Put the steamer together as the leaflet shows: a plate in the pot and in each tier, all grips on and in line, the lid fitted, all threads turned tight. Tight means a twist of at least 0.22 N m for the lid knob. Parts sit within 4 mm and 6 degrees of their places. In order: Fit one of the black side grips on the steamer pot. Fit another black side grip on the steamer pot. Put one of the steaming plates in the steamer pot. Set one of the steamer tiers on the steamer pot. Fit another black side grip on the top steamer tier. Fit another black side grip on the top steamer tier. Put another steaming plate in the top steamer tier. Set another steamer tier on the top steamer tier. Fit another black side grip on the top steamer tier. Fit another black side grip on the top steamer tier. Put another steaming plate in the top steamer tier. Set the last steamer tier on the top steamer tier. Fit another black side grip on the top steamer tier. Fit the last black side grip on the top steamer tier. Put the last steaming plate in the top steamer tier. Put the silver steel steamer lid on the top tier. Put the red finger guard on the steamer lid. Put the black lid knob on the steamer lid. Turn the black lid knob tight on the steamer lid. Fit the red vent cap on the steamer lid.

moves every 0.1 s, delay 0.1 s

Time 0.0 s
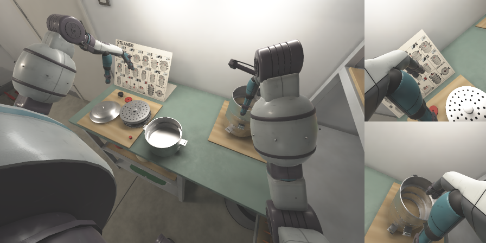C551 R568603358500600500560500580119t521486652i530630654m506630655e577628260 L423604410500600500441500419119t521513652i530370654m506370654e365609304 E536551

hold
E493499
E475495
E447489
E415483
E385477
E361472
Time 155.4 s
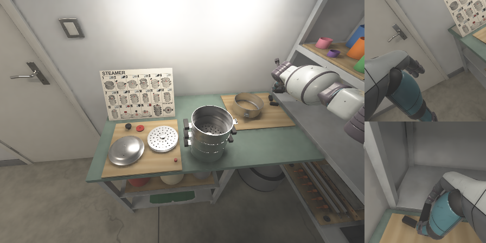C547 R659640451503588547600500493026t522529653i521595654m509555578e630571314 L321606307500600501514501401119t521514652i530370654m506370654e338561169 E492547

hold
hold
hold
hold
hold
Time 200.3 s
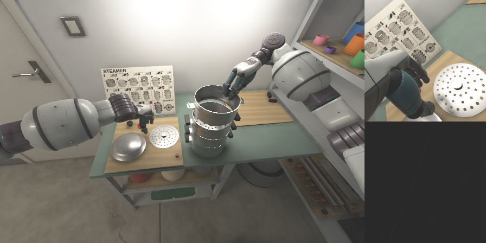C547 R554599381464591478420458456000t521549653i534566655m508569654e627587308 L453645379500600500488500401047t521476654i533408655m509408654e359575283 E492547

R500500500499503500500
R500499500
hold
hold
R500496499501500499500
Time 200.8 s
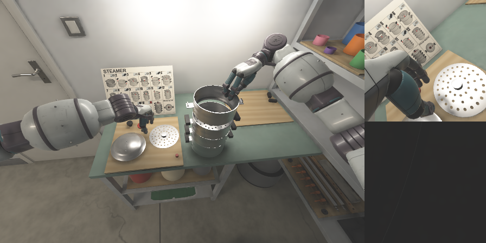C547 R553599381464591478419458459000t521549653i534566655m508569654e628588308 L453645379500600500488500401047t521476654i533408655m509408654e359575283 E492547

R499494498503500496500 L500500500
R498492498504499494500t507529487
R498494498504499495500
R499499499502500497500
R499505499
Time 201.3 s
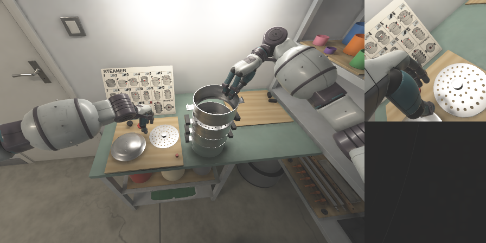C547 R553597380473595484416468456000t521549653i534566655m508569654e629585308 L453645379500600500488500401047t521476654i533408655m509408654e359575283 E492547

R499507499
R499507499
R498505499
R498504498499500502500
R499505499498500504500
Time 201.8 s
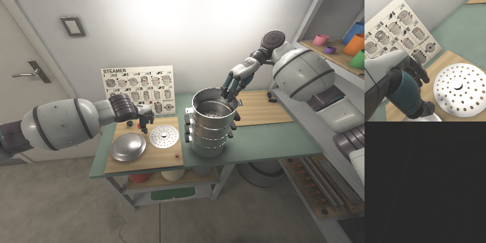C547 R552601380472595484416468456000t521549653i534566655m508569654e629587307 L453645379500600500488500401047t521476654i533408655m509408654e359575283 E492547

R502507501497500504500
R503508502497500504500e499502500
R503507502
R502505501499500502500
R501505500
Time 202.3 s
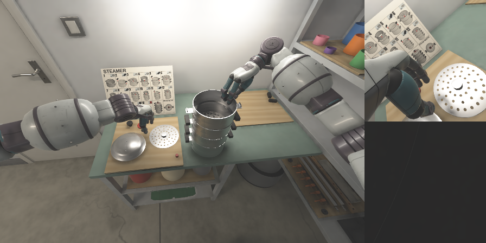C547 R553605380468593481418463457000t521549653i534566655m508569654e628588307 L453645379500600500488500401047t521476654i533408655m509408654e359575283 E492547

hold
hold
hold
R500498501500499500500
R501498501500498500500
hold
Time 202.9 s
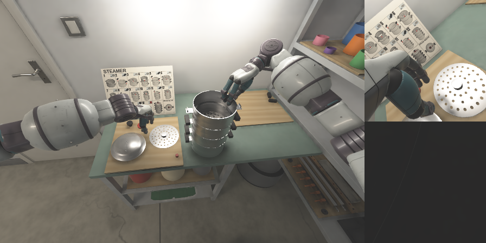C547 R553605381468593481418463456000t521549653i534566655m508569654e627588307 L453645379500600500488500401047t521476654i533408655m509408654e359575283 E492547

hold
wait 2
R500500500t505522492i497489496m500487493
Rt502508498i499496499m500496498
Rt500499500i500501500m499500500
Rm499501500
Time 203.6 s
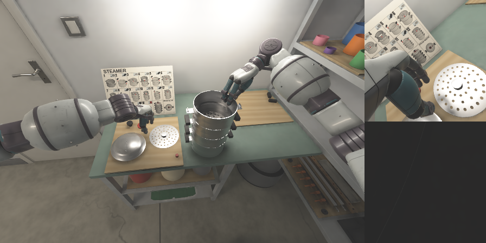C547 R553606381468593480418463456001t521547653i534567655m509569655e627589307 L453645379500600500488500401047t521476654i533408655m509408654e359575283 E492547

R500499500m499501500
Rt500500499i500501499
Rt500498499i500503499m500503499
Rt500494500i500509500m500507500
Rt500493500m501507500
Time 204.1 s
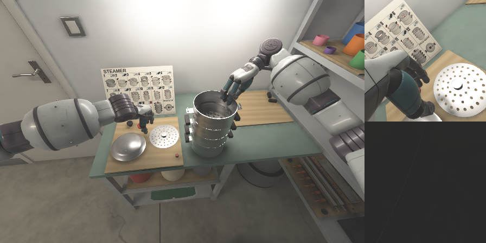C547 R553605381468593480419462456008t521544653i534571654m508574654e627589307 L453645379500600500488500401047t521476654i533408655m509408654e359575283 E492547

Rt500496500m501503500
Ri500501500
Rm500499500
Rt500500501m500499500
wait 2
R500490500
R500479500
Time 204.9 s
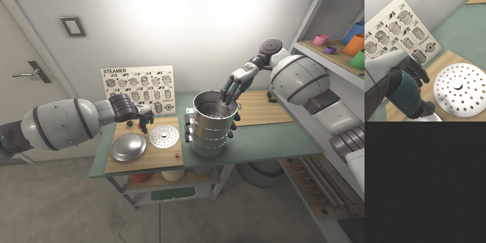C547 R553604381468593480419462456016t521540654i534576654m509576654e627588307 L453645379500600500488500401047t521476654i533408655m509408654e359575283 E492547

R500468500
R500465500
R500469500
R500477500
R500488500
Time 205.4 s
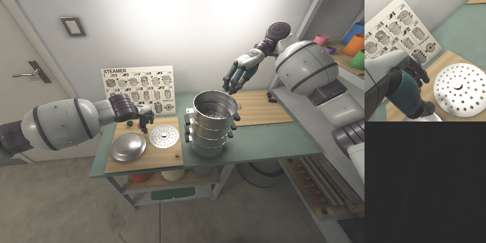C547 R554589381468593480418463456016t521540654i534576654m509576654e627583310 L453645379500600500488500401047t521476654i533408655m509408654e359575283 E492547

hold
hold
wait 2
Rt500498500i499503501
Rt500487502i498516503m499491493
Rt500469502i497533503m498478471
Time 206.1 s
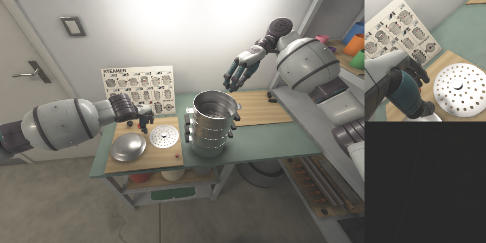C547 R553588381468593480419462456018t521538654i534579655m509576654e627583311 L453645379500600500488500401047t521476654i533408655m509408654e359575283 E492547

Rt500456499i493542499m499479453
Rt501464497i490535495m500491453
Rt501476496i493519495m501499474
Ri495507497m501499491
Rm501500495
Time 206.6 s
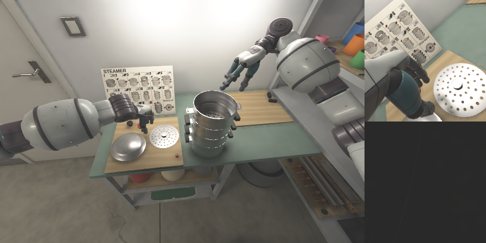C547 R553588381468593480419462456082t522488652i523628653m508554597e627583311 L453645379500600500488500401047t521476654i533408655m509408654e359575283 E492547

hold
hold
hold
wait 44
R510506504501511499500t500503501i500490502e517498486
R521512509501523498500t500507501i500486502e532498471
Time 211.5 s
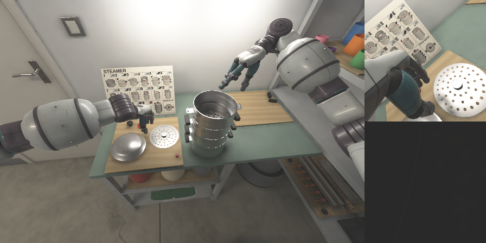C547 R554588381468593480418463456085t522486652i521629653m509554593e629583309 L453645379500600500488500401047t521476654i533408655m509408654e359575283 E492547

R531517512501531497500t500510501i500485501e541498460
R533518512501534498500t500510500i500489500e541497455
R533519513501536497500t500510500i500490500
R532518514501536497500t500510500i500494500
R532520514501536497500t500510500i500494500
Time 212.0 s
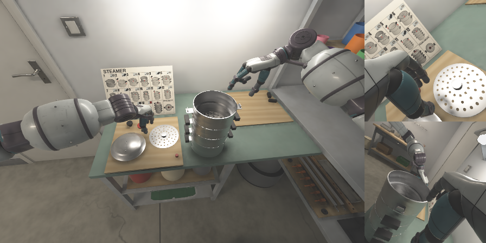C547 R568597388468595499405469507059t522501653i521607654m509554593e648580288 L453645379500600500488500401047t521476654i533408655m509408654e358575283 E492547

R532520515500536497500t500511500i500495500
R532519515500537497500t500503500e529477461
R532519515500537497500t500512500i501486499m500500497e525473466
R531520515500536497500t500501500i500499500m500501500
R530519515499536498500t500502500i500500501
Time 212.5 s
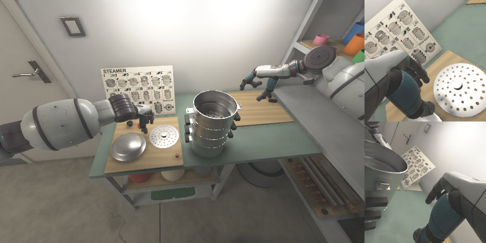C547 R585607397479597514427475563038t522515653i522595654m509554591e661570270 L453645379500600500488500401047t521476654i533408655m509408654e358575283 E492547

R530520515498535498500i499506501
R530519515498535498500i500502500
R530519516498535498500
R530519516498536498500
R531519517498536498500
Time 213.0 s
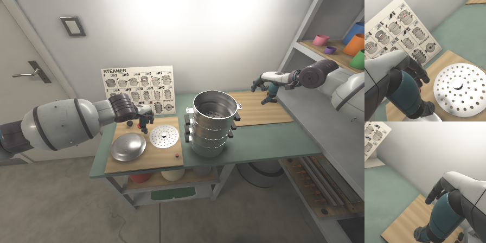C547 R601617404493598518476481595042t522515653i522600655m509555593e662569268 L453645379500600500488500401047t521476654i533408655m509408654e359575283 E492547

R531519518498536498500
R531521518497536498500
R531521518497537499500
R532520518497537499500
R532520518497536499500e473526531
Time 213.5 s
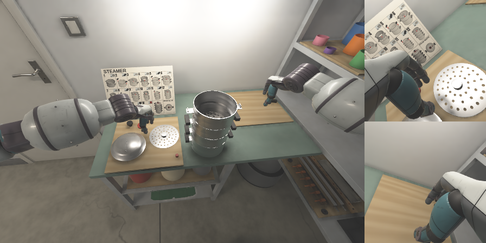C547 R620628414503599512543487589042t522515653i522600655m509555593e654582277 L453645379500600500488500401047t521476654i533408655m509408654e359575283 E492547

R531519518497536500500e470523534
R531520518497536500500e467521536
R532520518497537501500e464518538
R532521518497537501500
R532520518498536501500
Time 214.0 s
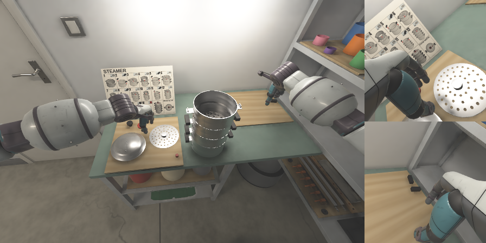C547 R635637421504600505585494552042t522515653i522600655m509555593e637592295 L453645379500600500488500401047t521476654i533408655m509408654e359575283 E492547

R531520517498535501500
R530520515498534501500
R527520514499532501500
R523520513500528500500
R518521510500522500500
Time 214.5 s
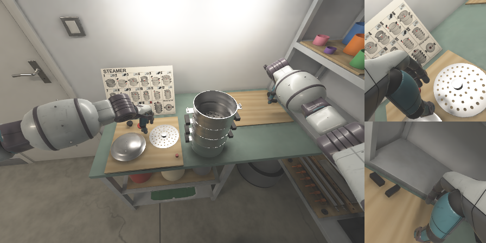C547 R650647429500600500600500496042t522515653i522600655m509555593e615590316 L453645379500600500488500401047t521476654i533408655m509408654e359575283 E492547

R511516506500514499500
R505508502500507499500
hold
hold
hold
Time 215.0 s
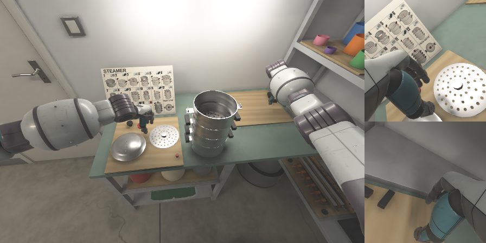C547 R654652431500600500598500478042t522515653i522600655m509555593e606585324 L453645379500600500488500401047t521476654i533408655m509408654e359575283 E492547

hold
hold
R499501501
hold
hold
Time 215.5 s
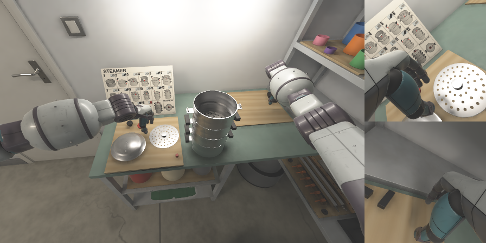C547 R654653431500600500598500479042t522515653i522600655m509555593e606585324 L453645379500600500488500401047t521476654i533408655m509408654e359575283 E492547

hold
B501499500
B507495501
B519487502
B531479503
B538474503
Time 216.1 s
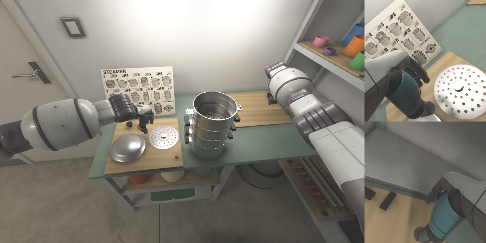C546 R654651432501600501598499479042t522515653i522600655m509555593e608586328 L454644380500600501488501401047t521476654i533408655m509408654e360575287 E492547

B538473503
B531478503
B519486502
hold
hold
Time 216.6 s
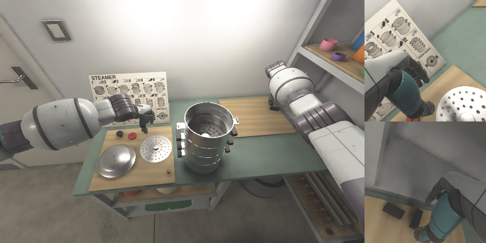C547 R654654431500600499598500479042t522515653i522600655m509555593e605585322 L453646378499600499488499401047t521476654i533408655m509408654e358574282 E492547

hold
hold
hold
hold
hold
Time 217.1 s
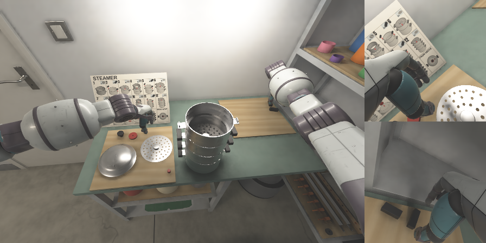C547 R654653431500600500598500479042t522515653i522600655m509555593e606585324 L453645379500600500488500401047t521476654i533408655m509408654e358575283 E492547

hold
hold
hold
R501510504
R502518506
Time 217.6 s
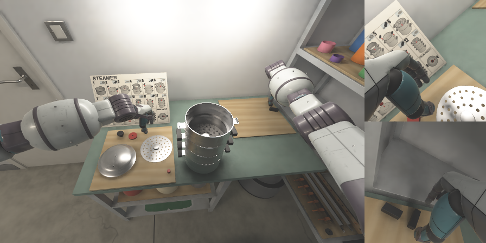C547 R654654432500600500598500479042t522515653i522600655m509555593e605585325 L453645379500600500488500401047t521476654i533408655m509408654e358575283 E492547

R500521505
R500519503
R500519501
R500516501e472481517
R500510500e478483514
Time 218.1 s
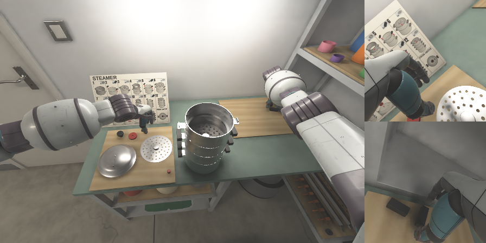C547 R654663433500600499598500479042t522515653i522600655m509555593e592578333 L453645379500600500488500401047t521476654i533408655m509408654e359575283 E492547

Re489491507
hold
Rt500502500i500498500
Rt500505500i500495500
hold
